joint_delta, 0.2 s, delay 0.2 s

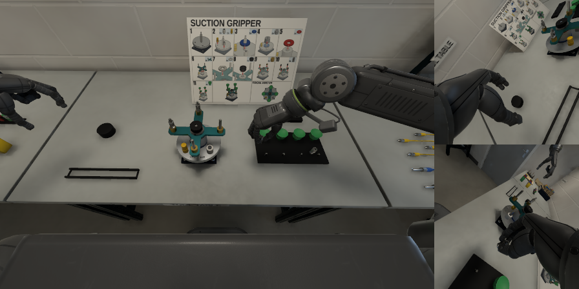R joints 89 62 -87 127 108 -59 -31, 379 -124 124, 0 -1 -100, 0 100 -1, 6, tips 13 29 104, 20 46 105, 5 49 106, -9 35 50, -18 34 45. L joints 126 102 -100 121 100 -79 -4, 380 399 222, 0 0 -100, -91 42 0, 64, tips 12 -1 105, 20 -78 105, 5 -78 105, -9 -34 56, -18 -33 50. Torso joints 686. Base. Head 0 57. Camera 122 1 493, 54 0 -84, 0 -100 0

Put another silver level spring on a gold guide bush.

R574302515496448519734494t499507498i500498499m500495498r500500500l500500500 L500501500500501500500501t500500500i500500500m500500500r500500500l500500500 B500500500
